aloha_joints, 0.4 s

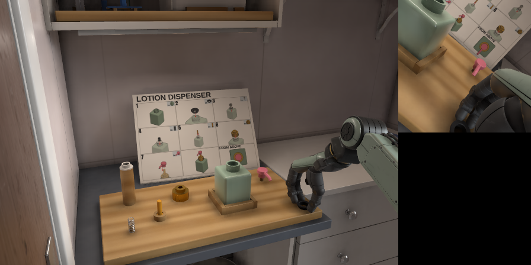R joints 36 7 100 11 -71 -19, 543 -269 44, 0 0 -100, 95 -31 0, 30, tips 20 30 148, 31 80 150, 8 80 150, -13 49 76. Torso joints 780. Base. Camera 180 410 497, 72 -61 -34, -65 -76 -1
[0.631, 0.114, 1.739, 0.199, -1.240, -0.325, 0.26, 0.020, 0.030, 0.148, 0.031, 0.080, 0.150, 0.008, 0.080, 0.150, -0.013, 0.049, 0.076, 0.780, 0.000, 0.000, 0.000]

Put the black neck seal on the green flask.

[0.620, 0.133, 1.810, 0.187, -1.326, -0.297, 0.14, 0.020, 0.033, 0.148, 0.031, 0.078, 0.149, 0.008, 0.078, 0.149, -0.013, 0.049, 0.076, 0.780, 0.000, 0.000, 0.000]
